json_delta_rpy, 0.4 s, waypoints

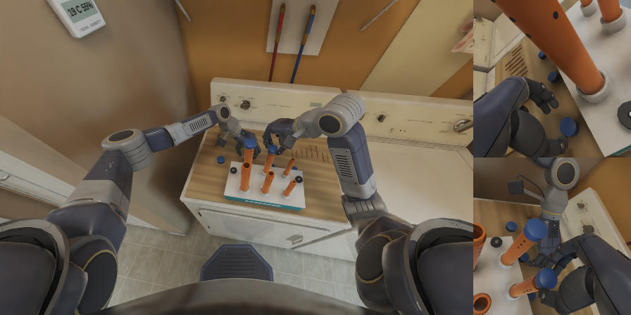R 437 -126 1147, -1 0 -100, 81 58 -1, 24, tips 15 27 124, 24 67 126, 6 66 125, -11 43 55, -22 42 51. L 528 -47 980, 0 0 -100, 17 99 0, 42, tips 15 -18 124, 24 -75 125, 6 -75 125, -10 -40 66, -21 -39 59. Base. Head 0 55. Camera 107 -1 1564, 57 0 -82, 0 -100 0

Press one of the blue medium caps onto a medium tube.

{"right": {"position": {"x": -0.1, "y": -0.3, "z": -9.8}, "rotation": {"roll": 0.0, "pitch": -0.1, "yaw": -0.1}, "grip": 0.09, "thumb": {"thumb_x": 1.2, "thumb_y": 12.5, "thumb_z": -3.0}, "index": {"index_x": -1.6, "index_y": -9.1, "index_z": -2.3}, "middle": {"middle_x": 0.0, "middle_y": -4.3, "middle_z": -1.4}, "ring": {"ring_x": -0.2, "ring_y": 0.2, "ring_z": -0.2}, "little": {"little_x": 0.5, "little_y": -0.3, "little_z": 0.2}}, "left": {"position": {"x": 0.0, "y": -0.1, "z": 0.0}, "thumb": {"thumb_x": 0.1, "thumb_y": 0.2, "thumb_z": 0.0}, "index": {"index_x": 0.0, "index_y": 0.4, "index_z": 0.0}, "middle": {"middle_x": 0.0, "middle_y": 0.1, "middle_z": 0.0}, "ring": {"ring_x": 0.0, "ring_y": 0.1, "ring_z": -0.5}, "little": {"little_x": -0.6, "little_y": 0.0, "little_z": -0.1}}, "base": {"forward": 0.0, "left": -0.1, "turn_left": 0.0}, "head": {"pan": -0.1, "tilt": 0.0}}
